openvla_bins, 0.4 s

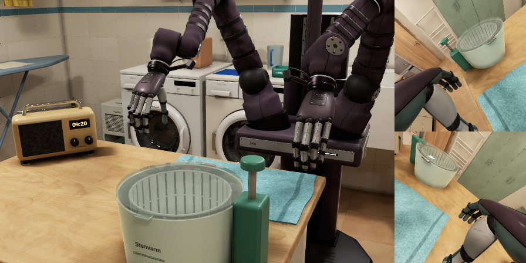R -121 -20 1206, 2 95 31, -44 29 -85, 94, tips 15 -12 140, 21 97 141, 4 98 140, -12 96 136, -28 98 121. L 251 55 963, 2 95 31, 44 -29 85, 94, tips 15 12 140, 21 -97 141, 4 -98 140, -12 -96 136, -28 -98 121. Camera 508, -2 -95 -31

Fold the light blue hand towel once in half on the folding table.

124 168 102 129 126 127 180 128 131 128 128 124 128 128 123 128 128 123 128 128 123 128 114 158 136 127 126 128 179 128 126 128 128 133 128 128 133 128 128 132 128 128 133 128
